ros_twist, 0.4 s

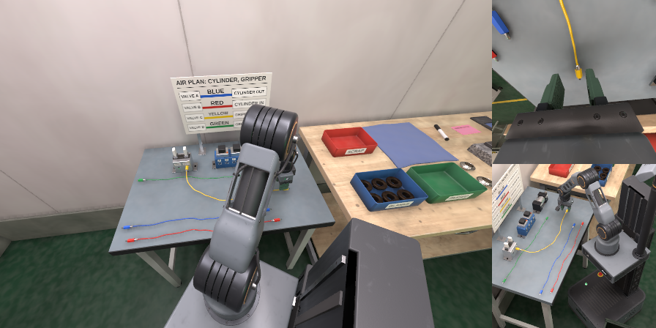R 49 -449 64, -7 -4 -100, 54 -84 -1, 39. Base. Head -65 46. Camera -26 93 722, 29 -63 -72, -91 -42 0

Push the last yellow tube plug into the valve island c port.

twist: {linear: {x: -0.002, y: -0.010, z: -0.040}, angular: {x: 0.00, y: 0.00, z: 0.00}}
gripper: {position: 0.027}
cmd_vel: {linear: {x: 0.000, y: 0.000}, angular: {z: 0.000}}
head: {pan: 0.00, tilt: 0.00}
